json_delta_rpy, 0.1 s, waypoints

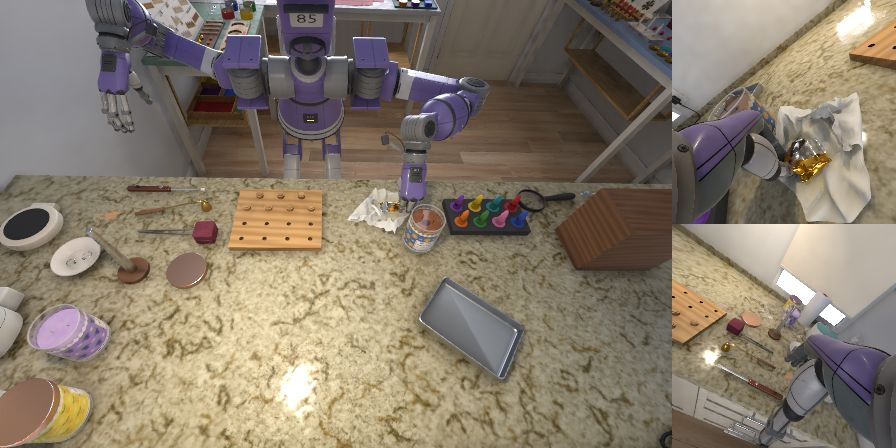R 297 -437 207, 0 0 -100, 99 -12 0, 96, tips 15 -12 123, 21 106 124, 4 106 125, -13 107 122. L 473 261 17, 0 0 -100, -100 5 0, 0, tips 14 -38 125, 17 -51 126, 6 -43 74, -10 -40 66. Base. Camera 1003 16 694, -57 6 -82, 5 100 4

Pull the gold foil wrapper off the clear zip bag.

{"right": {"position": {"x": 0.0, "y": -0.1, "z": 0.6}, "rotation": {"roll": -0.1, "pitch": 0.2, "yaw": 0.8}, "thumb": {"thumb_x": 0.0, "thumb_y": 0.1, "thumb_z": 0.0}}, "left": {"position": {"x": -0.5, "y": -0.8, "z": 0.9}, "thumb": {"thumb_x": 2.0, "thumb_y": -16.2, "thumb_z": -5.3}, "index": {"index_x": 2.6, "index_y": 13.2, "index_z": -4.9}, "middle": {"middle_x": 0.0, "middle_y": 0.1, "middle_z": -2.5}, "ring": {"ring_x": 0.0, "ring_y": 0.0, "ring_z": -2.6}}, "base": {"forward": 0.1, "left": 1.0, "turn_left": 0.0}}
